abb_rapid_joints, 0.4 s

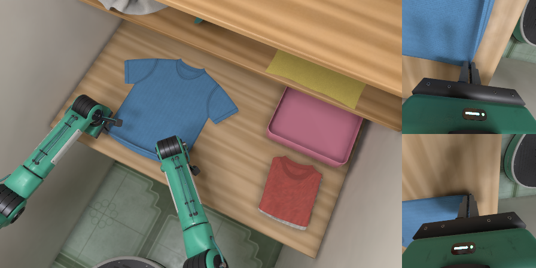R joints 41 7 -54 62 33 -83 -44, 638 -48 30, 5 0 -100, -100 7 -5, 4. L joints 31 12 -19 64 19 -88 -83, 664 259 29, 4 0 -100, -100 8 -4, 5. Torso joints 822. Base. Camera 348 -290 1265, 33 16 -93, 38 -93 -2
T_ROB_R: MoveAbsJ [40.5,6.7,-54.1,62.1,33.3,-83.1,-44.4], vmax, fine, tool0;
T_ROB_R: g_MoveTo 3.6;
T_ROB_L: MoveAbsJ [30.6,12.0,-19.4,64.4,19.0,-88.1,-83.0], vmax, fine, tool0;
T_ROB_L: g_MoveTo 4.9;
Set_torso [822.5];
Set_base [0.0,0.0,0.0];

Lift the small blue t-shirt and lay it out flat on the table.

T_ROB_R: MoveAbsJ [39.4,10.9,-54.6,74.0,29.9,-85.3,-40.5], vmax, fine, tool0;
T_ROB_R: g_MoveTo 0.0;
T_ROB_L: MoveAbsJ [27.0,13.7,-18.4,76.3,18.6,-89.8,-79.8], vmax, fine, tool0;
T_ROB_L: g_MoveTo 6.1;
Set_base [0.0,0.2,0.0];
